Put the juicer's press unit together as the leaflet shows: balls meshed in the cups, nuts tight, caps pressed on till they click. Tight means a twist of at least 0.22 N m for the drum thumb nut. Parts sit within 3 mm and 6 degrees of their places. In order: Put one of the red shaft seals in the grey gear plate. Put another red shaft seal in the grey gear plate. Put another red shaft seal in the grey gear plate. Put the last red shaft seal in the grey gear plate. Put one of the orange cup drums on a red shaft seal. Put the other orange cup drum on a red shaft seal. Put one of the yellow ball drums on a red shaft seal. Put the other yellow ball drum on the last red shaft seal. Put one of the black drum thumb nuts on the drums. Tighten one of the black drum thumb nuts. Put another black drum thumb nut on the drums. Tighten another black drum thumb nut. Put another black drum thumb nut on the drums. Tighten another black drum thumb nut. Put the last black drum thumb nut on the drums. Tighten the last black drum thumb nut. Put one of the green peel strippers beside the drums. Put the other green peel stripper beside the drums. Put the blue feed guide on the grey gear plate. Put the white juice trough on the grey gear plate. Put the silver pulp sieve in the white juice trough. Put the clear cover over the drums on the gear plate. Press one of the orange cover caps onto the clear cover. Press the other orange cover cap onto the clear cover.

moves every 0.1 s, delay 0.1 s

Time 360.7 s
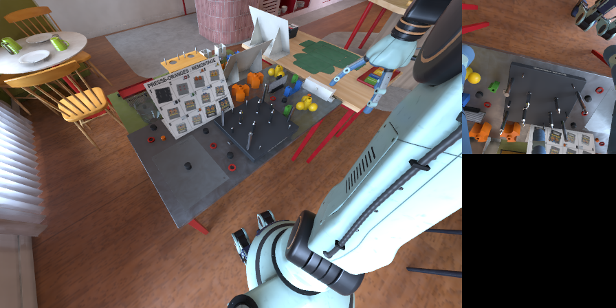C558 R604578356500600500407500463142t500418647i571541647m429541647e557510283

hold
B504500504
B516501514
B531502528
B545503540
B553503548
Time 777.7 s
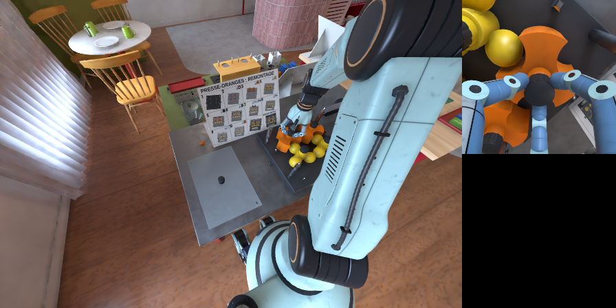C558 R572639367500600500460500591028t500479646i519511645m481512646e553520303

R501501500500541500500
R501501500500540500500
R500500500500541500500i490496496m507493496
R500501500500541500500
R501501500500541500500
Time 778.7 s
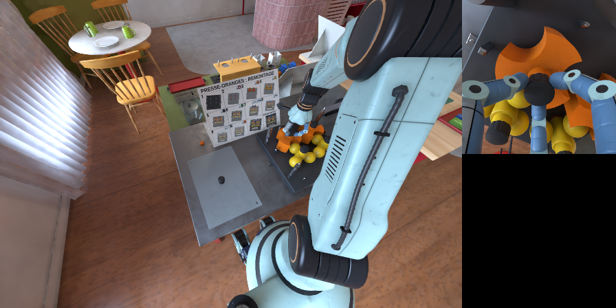C558 R572639367500600500591500542028t500478646i519511645m481511646e554521303

R501501500500541500500
R501501500500540500500
R501500500500540500500
R501501499500541500500
R501501499500541500500
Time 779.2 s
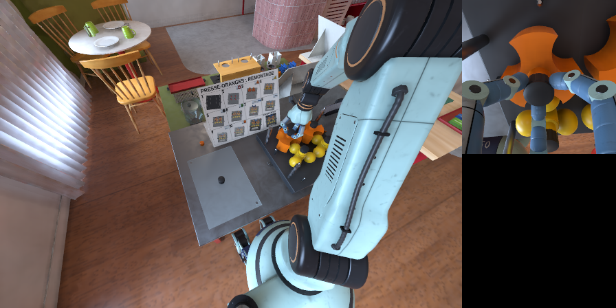C558 R572639367500600500594500466028t500478647i519511645m480511646e554521303

R500501499500540500500
R500501500500540500500
R500500500500540500500
R500501499499539500500
R500501499499536500500
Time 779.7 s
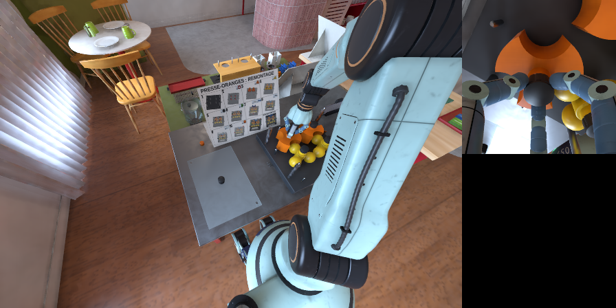C558 R572640367500600501544501410028t500478646i519511645m480511646e554520303

R500501500500530500500
R500501500500523500500
R500500499500516500500
R500500500500508499500
hold
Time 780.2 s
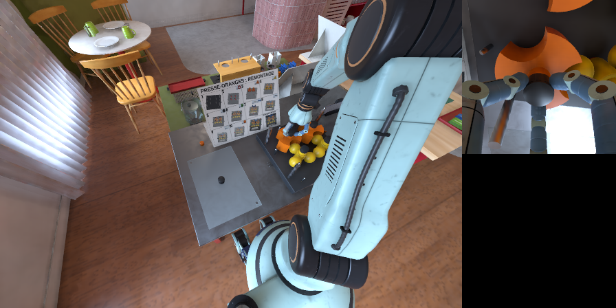C558 R573640367500600501500501400028t500478646i519511645m480511646e554521303

hold
Ri492497497m508495497
Rt500504499i496498499m503498499
Rt500499500i501500500m499500500
Rt500497500i502501500m498501500
Rt500495500i504502500m496502500
Rt500492500i507504500m494504500
Ri505503501
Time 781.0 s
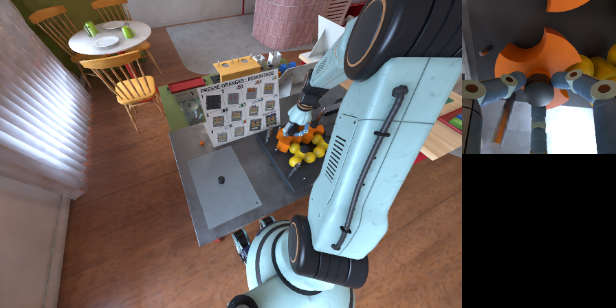C558 R573640367501600500500500400035t500474647i522512646m477512646e553520303

Rt500496500i504502501
hold
hold
R500499500
R500499500500494500500
R500499500500485500500
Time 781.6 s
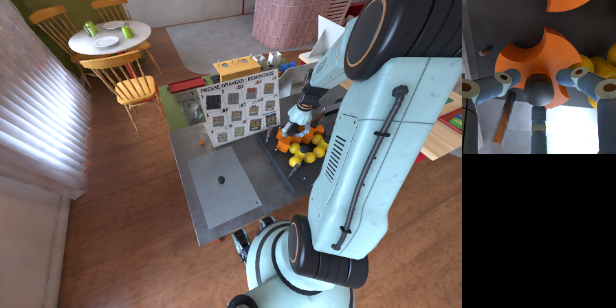C558 R572639367501600500501500400046t500469647i526515647m473515646e553520303

R500500500500475500500
R500500500500466500500
R500500500499458500500
R500500500499452500500
R500500500500448501500
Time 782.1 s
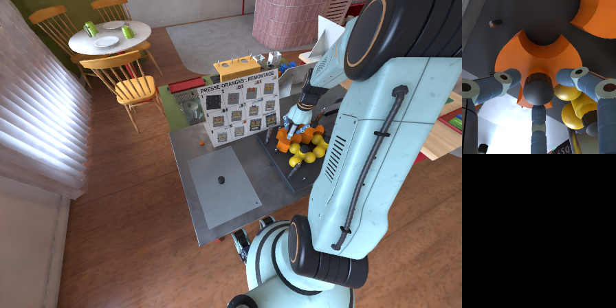C558 R572639367501600500558500418046t500469647i526515647m473515646e553520303

R501500500500447501500
R501500500500448500500
R500500500500448500500
R499500500500447500500
R500500500500447500500
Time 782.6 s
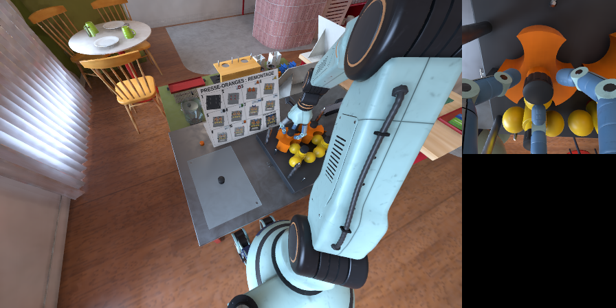C558 R572639367500600500600500503046t500469647i526515647m473516646e554521303

R500500500500447500500
R500500500500447500500
R500500500500447500500
R500500500500448500500
R500500500500448500500
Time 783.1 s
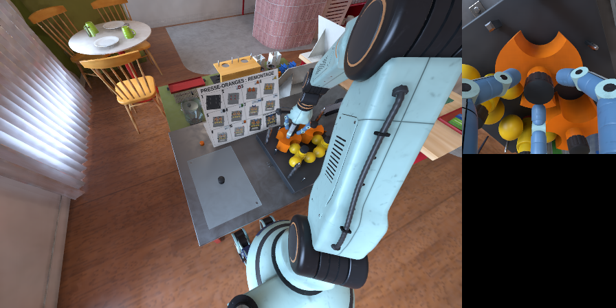C558 R572639367500600500551500586046t500469647i526515647m473516646e554520303

R499500500500447500500
R499500500500448500500
R500500500500448500500
R500500500499449500500
R500500500499447500500
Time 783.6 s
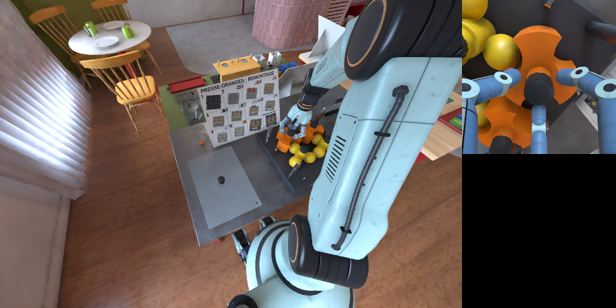C558 R572639367500600500456500590046t500469647i526515647m473516646e554520303

R500500500500447500500
R500500500500448500500
R500500500500448500500
R500500500500447500500
R500500500500447500500
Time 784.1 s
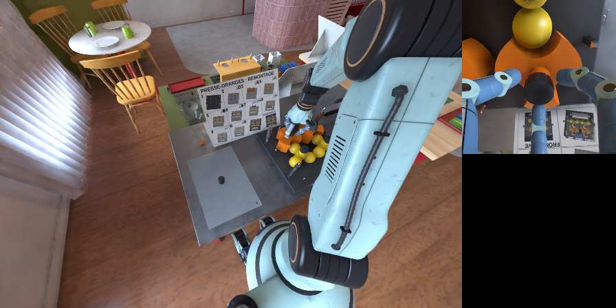C558 R572639367500600500401500512046t500469647i526515647m473516646e554521303

R500500500500447500500
R500500500500451500500
R500500500500457500500
R500500500500465500500
R500500500500474500500
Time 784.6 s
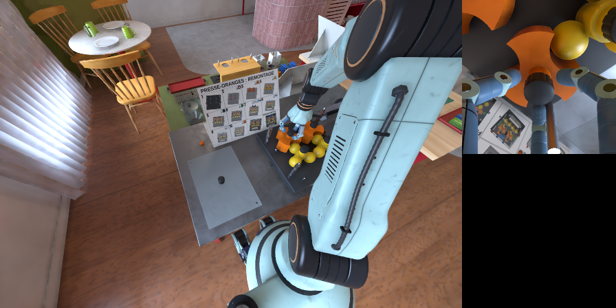C558 R572639367500600500429500429046t500469647i526515647m473516646e554521303

R500500500501485500500
R500500500501494500500
R500500499500499500500
Rt500503500i498499500m501500501
Rt500505500i496498500m509495501
Rt500505500i496498500
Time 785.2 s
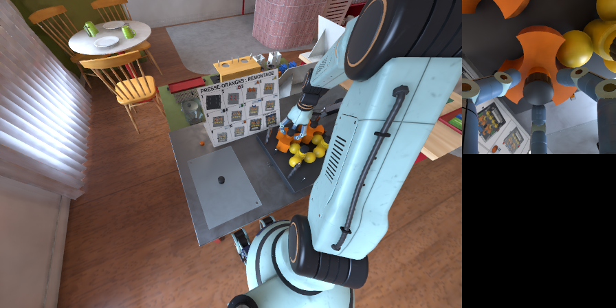C558 R572639367500600500444500417045t500469647i526515647m473516646e553520303

Rt500505500i496498500m505497500
Rt500505500i496498500m503498499
Rt500501500i499500500m503499499
Rt500503498i496498498m507496497
Rt500503498i496498498
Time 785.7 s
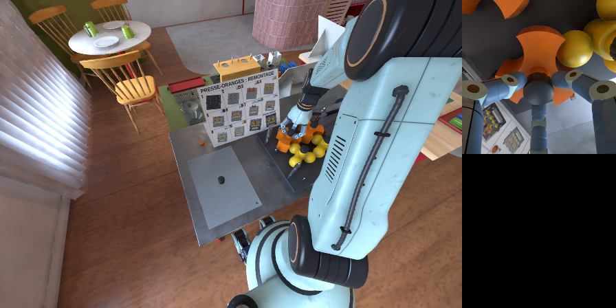C558 R572639367500600500444500417030t500476646i520512646m481511647e553520303

Rt500504498
R501499500t500504499i496498499m507495498
Rt500505498i495497498m508495497
Rt500506498i494496498m510494496
Rt500507498i493496497m511493495
Ri492495496m512492494
Rt500508497m513492494
Ri492495496
R500500500500505500500
R500500500500512500500m512492494
R501500500500520500500t500507498i492496497m511492495
R501501500500527500500t500505498i494498498m508493496
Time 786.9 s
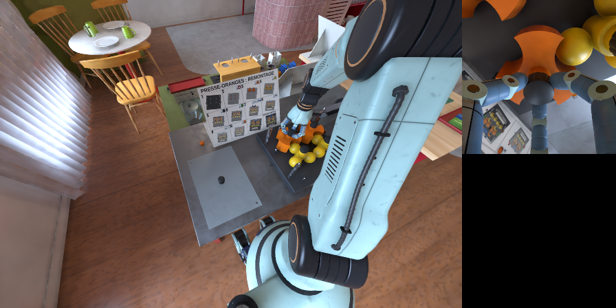C558 R572639367500600500437500422028t500477646i519511645m482511647e554520303

R501501500500533500500i494497498m509492496
R501501500500538500500t500506498i492496497m510492495
R501502500500540500500t500507497i491495496m512491494
R500501500500541500500
R500501500499541500500
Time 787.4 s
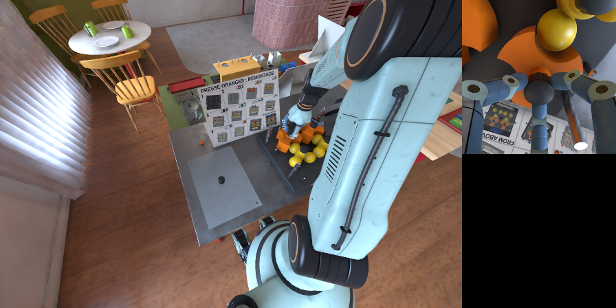C558 R572639367500600500403500475028t500478646i519511646m482511647e554520303

R501501500499541500500
R501501499500541500500
R501501499500542500500
R500501499500542500500
R500501499500540500500
